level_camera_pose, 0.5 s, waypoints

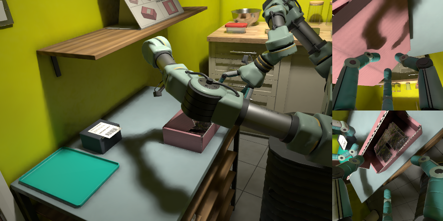R 198 425 852, -58 78 21, 74 62 -27, 105, tips 0 -61 147, 52 30 147, -52 30 147. L 42 427 907, 39 85 36, -89 24 40, 36, tips 0 26 147, 22 -13 147, -22 -13 147. Base. Camera 1413, -4 48 88, 100 8 0
R549606463442578521574562473105t500500500i500500500m500500500 L510607477539585536411524540036t500500500i500500500m500500500 B500500500

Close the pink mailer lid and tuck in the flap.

R550611463442579521574561473103t500503500 Lt500501499m500500499
